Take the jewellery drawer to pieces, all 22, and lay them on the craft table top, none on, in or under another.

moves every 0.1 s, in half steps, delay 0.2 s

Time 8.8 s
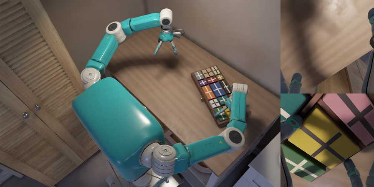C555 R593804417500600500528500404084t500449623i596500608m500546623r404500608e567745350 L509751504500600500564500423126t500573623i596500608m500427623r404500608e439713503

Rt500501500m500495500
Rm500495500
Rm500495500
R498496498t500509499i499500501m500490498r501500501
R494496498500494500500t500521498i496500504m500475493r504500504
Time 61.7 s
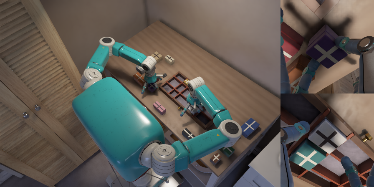C555 R541797425500600500438500579066t500460623i596500609m500540623r404500608e566741357 L481804472500600500564500423035t500524623i576500622m500476623r419500620e418742507

hold
hold
R500512500t500505500m500496500 L500498500t500491497m500513495r497500498
R502524500t500512500m500488500 Lt500497499m500505499r499500499
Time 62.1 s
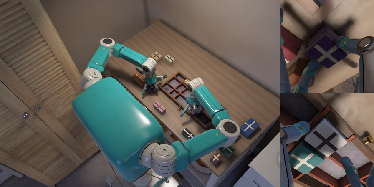C555 R541800426500600500437500578066t500460623i596500609m500540623r404500608e565743358 L480806472500600500564500423035t500524623i576500622m500476623r419500620e418743507

R502520498t500512500 Lt500501500m500499500r499500500
R500506500t500513500m500488500 L498492500t500502500m500498500
Rt500504500m500496500 L498476500t500503500m500497500
Rt500506498i499500501m500493498r501500501 L500460500t500504500m500496500
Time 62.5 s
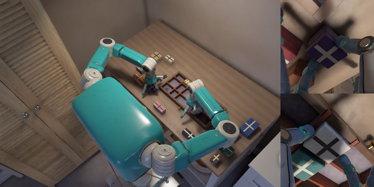C555 R541804426500600500437500578050t500469624i596500609m500532623r404500608e564745357 L481806472500600500564500423037t500525623i576500622m500475624r421500621e418744507

R500498498t500510495i496500503m500487495r503500503 L508452500t500508500i510500495m500492500r492500495
Rt500513494i495500504m500483493r505500504 L516452499i512500493r489500492
R500486498i495500504r505500504 L530468499i511500493
R498470500t500513496i495500504m500482494r505500504 L544486500i511500492r495500496
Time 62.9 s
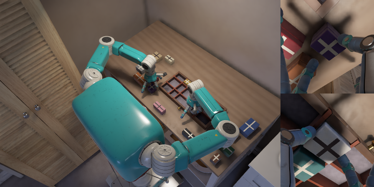C555 R541804426500600500437500578048t500470624i595500609m500531623r405500609e564745357 L481799473500600500564500423046t500530623i578500621m500470624r418500619e418740508

R498452500i495500504r505500504 L562496505i510500492r496500497
R498442498i494500504r506500504 L574500507i510500492r491500493
R500446492i494500504r506500504 L580498506i506500495
R501456486i494500504r506500504 L580494506r494500495
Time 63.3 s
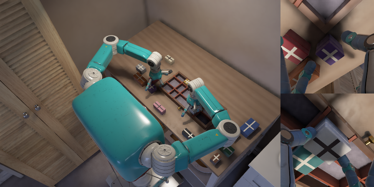C555 R541799426500600500437500578047t500471623i589500614m500531623r410500614e565742357 L491796473500600500564500423055t500534623i590500614m500465624r412500615e427739506

R504472468i494500503r506500503 L580494506i502500498
R508484450i494500503r506500503 L578496504
R513494427i494500503r506500503 L578496504
R514498409i495500502r505500503 L578496504
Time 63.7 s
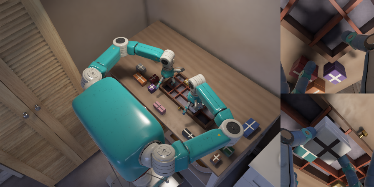C555 R542790423500600500437500578047t500471623i583500618m500531623r417500618e567738354 L509796475499600500564500423056t500534623i596500609m500465624r405500609e442740500

R515498399 L574496503i502500498
R517496397 L566496501
R517498395e513480395 L556498501
R517498397 L544500502
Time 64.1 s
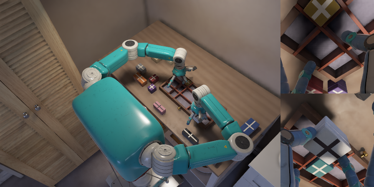C555 R545789404500600501437500578047t500471623i576500621m500531623r423500621e573738337 L527796475499600500564500423056t500534623i594500610m500465624r404500609e457739491

R515496401 L528512501
R514496409 L516522499
R512502423 L506518500
R511510439
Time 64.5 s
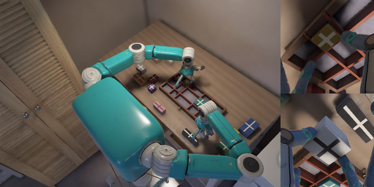C555 R549789381500600501437500578047t500471623i575500621m500531623r424500622e574733313 L537797476499600500564500423056t500534623i594500610m500465624r404500609e465738483

R508522458500498500500
R505534474
R503548486
R502556494
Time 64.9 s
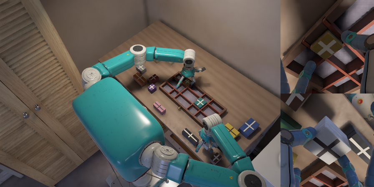C555 R551792368500600501437500577047t500471623i575500621m500531623r424500622e570730298 L538800476500600500564500423056t500534623i594500610m500465624r404500609e466739482

R498548498
R498530498
R498512500
hold
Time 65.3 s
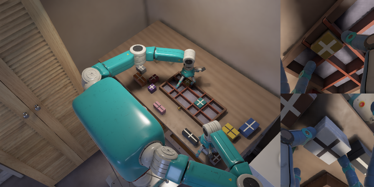C555 R552804366500600500436500577047t500471623i575500621m500531623r424500622e569736297 L538800476500600500564500423056t500534623i594500610m500465624r404500609e466739482

hold
Rt500510497m500486496 L498512498t500496500i502500498m500505500
R500498498t500503499m500495499 L498524500500502498500t500488500m500513500
Rt500499500m500501500 L500520500t500488500
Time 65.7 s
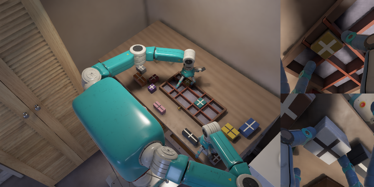C555 R552806366500600500436500577047t500471623i575500621m500531623r424500622e569737297 L538800476500600500564500423056t500534623i594500610m500465624r404500609e466739482

R500492498t500498500m500502500 L500506498500500500500t500488500m500513500
R500476500t500497500m500503500 Lt500494500m500506499
R498460502t500496500m500504500 Lt500496497i501500499m500509496r501500501
R498452508t500491500i510500495m500508500r490500494 Lt500492495i498500501m500516492r504500503
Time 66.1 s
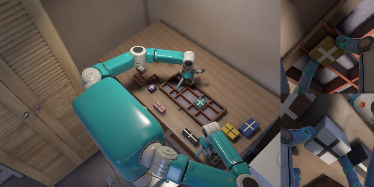C555 R552806366500600500436500577050t500469623i575500621m500533623r424500622e569737297 L538804476500600500563500422037t500524624i594500611m500474624r404500609e466741482

R499452516i513500493m500506500r488500493 L498498498t500489494i496500504m500519491r507500506
R499468532i516500491m500504500r488500493 L500486498i495500504m500517492
R498488548r489500492 L498470498t500487495i495500503m500517493r505500504
R499496566i508500494r490500493 L500452500i496500503r505500504
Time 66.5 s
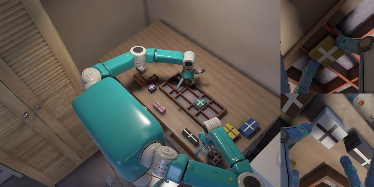C555 R552797368500600500436500577064t500462623i582500618m500539623r418500619e570733298 L538804476500600500563500422035t500524623i591500613m500476623r407500611e466742481

R500496578i505500496r492500494 L500442502i496500503r505500503
R500496582 L496446504i495500503
R500496584 L496456510i498500501r503500502
R498496586i501500499 L493472528r505500503
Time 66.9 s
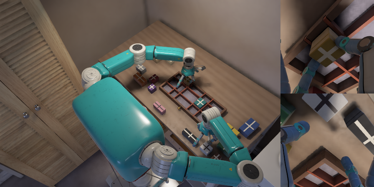C555 R552796382500600500436500577067t500460623i594500611m500540623r406500610e573737312 L538796476500600500563500422035t500524623i586500616m500476623r413500616e466737483

R498496586 L490484545i498500501r506500503
R500496586 L483492565i496500502r503500502
R500496586i501500499 L480494581r503500501
R498496586 L478496585i497500502r503500501
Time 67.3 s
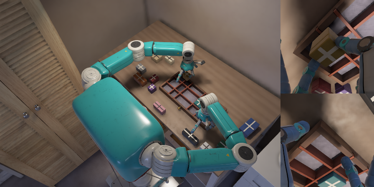C555 R553796401500600500436500577067t500460623i596500609m500540623r404500609e573740331 L537790482500600500563500422035t500524623i584500618m500476623r418500619e464734485

R498496584 L480498581i497500501r502500501
R498498578 L483504569r503500501
R499498570 L485508555
R501496558 L488522537i497500501
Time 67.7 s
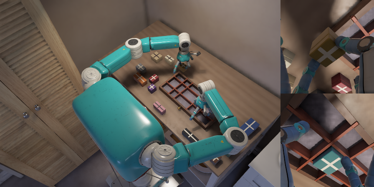C555 R553795420500600500436500577067t500460623i595500610m500540623r404500609e569741350 L533789500500600500563500422035t500524623i579500620m500476623r422500621e461733489

R498500544 L491536522
R497514530 L496550510
R499522518 L500558500
R500516506500502500500 L500546498
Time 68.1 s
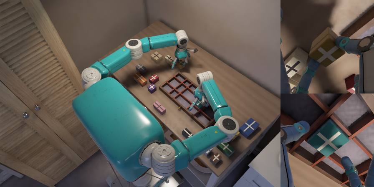C555 R553796434500600500436500577067t500460623i595500610m500540623r404500609e563740362 L530795510500600500563500422035t500524623i576500621m500476623r424500622e461735488

R500504500 L498528498
L498512498
hold
hold
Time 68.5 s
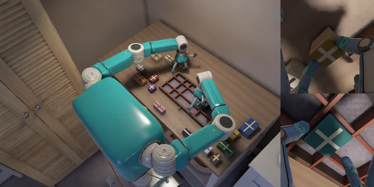C555 R553799436500600500437500578067t500460623i595500610m500540623r404500609e561742364 L530805510500600500563500422035t500524623i575500622m500476623r424500622e463740485

hold
R498512498t500509500m500492500e500500500 L498498500t500494498m500509497
R496526496t500512500m500488500 Lt500501500m500501500
R496520496t500513500m500488500 L500496498t500502500m500499500
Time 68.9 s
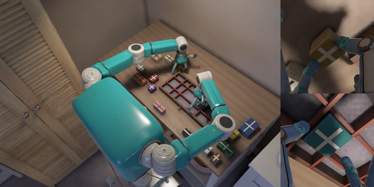C555 R553799436500600500437500578067t500460623i595500610m500540623r404500609e561742364 L530806510500600500563500422035t500524623i575500622m500476623r424500622e464740485

R498508498t500513500m500488500 L500492498t500503500m500497500
Rt500503499m500497499 L498476498t500503500m500496500
Rt500507497i500500499m500491497r501500501 L498460500t500506500i506500497m500493500r494500497
Rt500511495i497500502m500484494r504500503 L498452500i513500493r487500493
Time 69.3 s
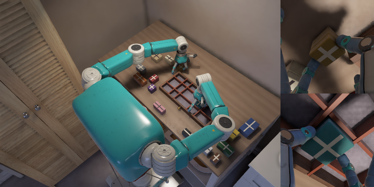C555 R553803436500600500437500578048t500470624i595500610m500532624r404500609e561743364 L530806510500600500563500422039t500527623i575500622m500474624r424500622e464740485

R498498498t500513495i494500504m500482493r507500505 L498454500i514500492r486500492
R498488498i494500504 L498470500i511500493r487500491
R498474498i496500503m500483494r505500504 L498486500i509500493r491500493
R498454500r506500504 Li507500494r493500495
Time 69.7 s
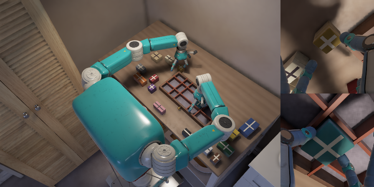C555 R553804436500600500437500578047t500471623i590500614m500531623r408500612e561743364 L530797510500600500563500422051t500532623i585500617m500468624r414500616e462736488

R498442500
R498444500i501500499r506500504 Li504500497
R498458498r506500503 L500498498r499500499
R500476498r506500503
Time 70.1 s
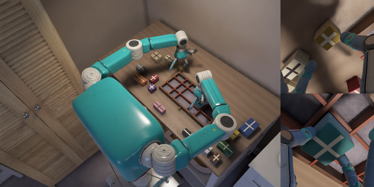C555 R553795436500600500437500578047t500471623i584500618m500531623r414500616e562739364 L530795510500600500563500422052t500533623i594500610m500467624r405500609e462735488

R500490498i502500499r506500503
Rr505500503
hold
hold
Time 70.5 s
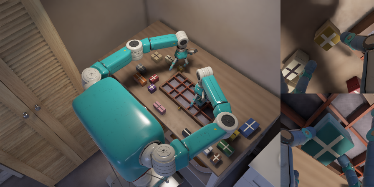C555 R553790436500600500437500578047t500471623i582500620m500531623r421500620e563737364 L531796510500600500563500422052t500533623i596500608m500467624r404500609e462735488

hold
hold
L498498498
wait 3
Lt500502500i499500501m500498500r501500501
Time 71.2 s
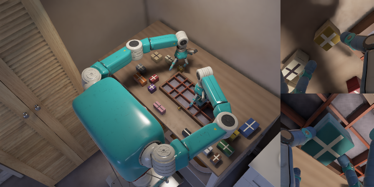C555 R553790436500600500437500578047t500471623i585500618m500531623r424500622e563737364 L530796510500600500563500422052t500533623i596500608m500467624r404500608e462735488

Lt500512503i494500505m500489502r507500505
Lt500526504i485500511m500474503r515500511
Lt500531501i480500513m500468501r520500513
Lt500527497i481500510m500470497r518500510
Lt500517496i488500506m500481496r512500506
Lt500509497
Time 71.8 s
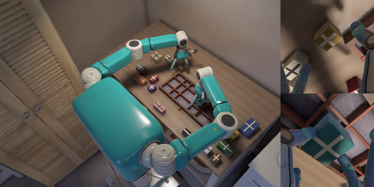C555 R553790436500600500437500578047t500471623i585500618m500531623r424500622e563737364 L530796510500600500563500422096t500555627i585500617m500446627r415500617e462735488

hold
hold
R500498494 L498496492500502500500t500499500i497500500m500501500r503500500
R501498484 L497498484500506500500t500487500i489500500m500510500r511500500
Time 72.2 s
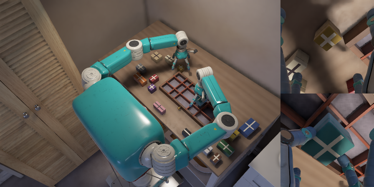C555 R553790436500600500437500578047t500471623i585500618m500531623r424500622e563737364 L530796510500600500563500422126t500572623i573500623m500428623r426500623e462735488

R502494466 L499498472500512500500i488500500m500512500r513500500
R503492446 L498496460500518500500t500489500i488500500m500511500r512500500
R506494422 L497496446500524500500t500494500i489500500m500510500r512500500
R509496403 L499496436500530500500t500495500i488500500m500511500r512500500
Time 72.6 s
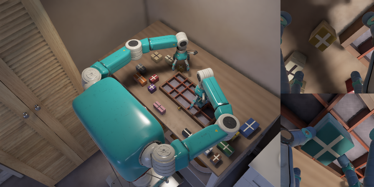C555 R553790432500600500437500578047t500471623i585500618m500531623r424500622e565737360 L530796507500600500559500419113t500562623i564500623m500436624r436500623e461735489

R511494393 L499496432500532500500t500496500i488500500m500511500r512500500e492512502
R511494389 L499496432500532500500t500495500i488500500m500511500r512500500
R509496393 L499498432500532500500t500494500i488500500m500511500r512500500
R509498401500498500500 L499496432500532500500t500492500i488500500m500511500r512500500
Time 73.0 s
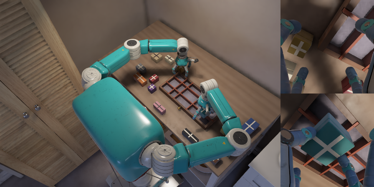C555 R555789412500600500437500578047t500471623i585500618m500531623r424500622e572737341 L530796494500600500541500409094t500555623i551500623m500448624r450500623e458737491

R508502418 L501496430498532500500t500491500i488500500m500512500r512500500
R507508436 L501496432498532500500t500491500i488500500m500512500r512500500
R504522456 L499498436500530500500t500491500i488500500m500513500r512500500
R503538472e497508474 L497500442500528500500t500488500i489500500m500513500r511500500
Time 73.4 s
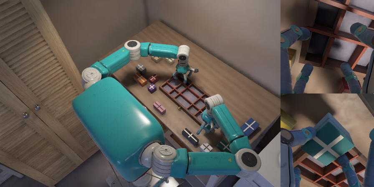C555 R557790391500600501436500577047t500471623i585500618m500531623r424500622e574736320 L530796479500600500517500401074t500547623i538500623m500460624r463500623e459738490

R501552486 L500506450500522500500t500488500i494500500m500506500r505500500
R500556496 L500516462500518500500t500487500i495500500m500506500r504500500
R498544498 L499524474500512500500t500495499i497500499m500503499r503500499
R498528498 L499530484500506500500t500496498i491500497m500510497r509500497
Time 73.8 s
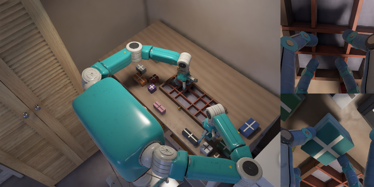C555 R558798384500600500436500577047t500471623i585500618m500531623r424500622e573738313 L530797466500600500496500400048t500534624i526500623m500473624r475500623e461739487

R498512498 L500518492t500496500i499500500m500502500r501500500
R500500500 L498504498t500496500i496500499m500504499r503500499
Lt500493498i493500497m500508497r507500497
Lt500498500i503500501m500498500r498500501
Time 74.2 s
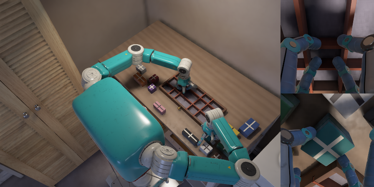C555 R558806384500600500436500577047t500471623i585500618m500531623r424500622e572742313 L530803462500600500490500400034t500527622i520500622m500480622r480500622e463742485

Rt500509497m500487496 L500500500t500497500i499500501m500502501r501500501
Rt500503499m500495499 L500516500500502500500i500500502m500500502r500500502
R500500500t500499500m500501500 L502532498t500497501
R500498500t500498500m500502500 L502528498t500497501i496500501m500504501r504500501
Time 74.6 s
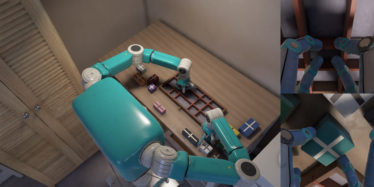C555 R558806384500600500436500577047t500471623i585500618m500531623r424500622e572742313 L530803462500600500490500400028t500522622i519500622m500481622r481500622e462742485

R500494500t500497500m500503500 L500514500t500496500i496500500m500505500r504500500
R500478500t500496500m500504500 Lt500495500i495500500m500505500r504500500
R498460498t500493500i506500496m500507500r490500494 L498496498t500495500i494500500m500506500r505500500
R498450498i505500497m500504500r486500491 Lt500496500i495500500m500506500r505500500
